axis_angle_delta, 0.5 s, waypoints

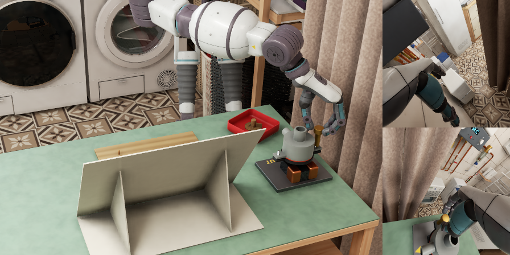R 851 155 146, 1 -1 -100, 40 92 0, 22, tips 21 37 152, 34 80 154, 8 80 154. L 572 775 199, 0 0 -100, -100 0 0, 119, tips 21 13 152, 30 -130 154, 6 -130 154. Camera 2231 -368 1035, -84 11 -53, 12 99 2

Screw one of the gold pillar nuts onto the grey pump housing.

right position: 0.0 0.1 -0.3; rotation: 0.01 0.02 1.00 26.4; gripper: 1.9; thumb: 0.0 0.3 0.2; index: 0.0 0.2 0.1; middle: 0.1 -0.5 0.1
left position: 0.0 0.0 -0.1; rotation: -0.95 0.30 -0.11 0.1
